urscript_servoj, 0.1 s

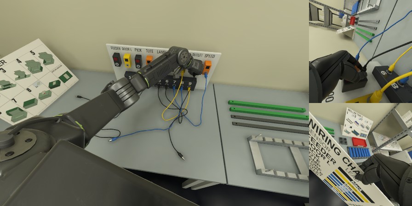R joints 42 113 -43 66 108 -72 -7, 289 -726 1273, -16 11 -98, 83 -52 -19, 0, tips 13 34 104, 18 43 105, 3 43 104, -10 42 102, -23 41 92. L joints 56 9 -43 52 57 -51 -71, 709 46 1029, 53 9 -84, -18 98 0, 0, tips 16 -31 104, 13 -50 105, 6 -38 52, -8 -36 47, -18 -35 43. Torso joints 872. Base. Head 23 54. Camera 120 25 1532, 53 23 -81, 39 -92 0
servoj([0.7294, 1.9670, -0.7525, 1.1504, 1.8899, -1.2526, -0.1176]) # right
rq_move(255) # right
set_thumb([0.013, 0.034, 0.104]) # right
set_index([0.018, 0.043, 0.105]) # right
set_middle([0.003, 0.043, 0.104]) # right
set_ring([-0.010, 0.042, 0.102]) # right
set_little([-0.023, 0.041, 0.092]) # right
servoj([0.9787, 0.1601, -0.7422, 0.9116, 0.9975, -0.8850, -1.2369]) # left
rq_move(254) # left
set_thumb([0.016, -0.031, 0.104]) # left
set_index([0.013, -0.050, 0.105]) # left
set_middle([0.006, -0.038, 0.052]) # left
set_ring([-0.008, -0.036, 0.047]) # left
set_little([-0.018, -0.035, 0.043]) # left
set_torso([0.872])
set_base([0.000, 0.000, 0.0000])
set_head([0.4005, 0.9509])

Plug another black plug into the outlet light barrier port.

servoj([0.7337, 1.9694, -0.7563, 1.1475, 1.8933, -1.2539, -0.1229]) # right
set_thumb([0.015, 0.064, 0.086]) # right
set_index([0.015, 0.021, 0.092]) # right
set_middle([0.004, 0.037, 0.100]) # right
set_ring([-0.010, 0.038, 0.100]) # right
servoj([0.9649, 0.1678, -0.7472, 0.9468, 0.9803, -0.8885, -1.2078]) # left
rq_move(255) # left
set_thumb([0.017, -0.061, 0.088]) # left
set_index([0.019, -0.020, 0.088]) # left
set_ring([-0.009, -0.036, 0.046]) # left
set_base([0.000, 0.000, 0.0002])
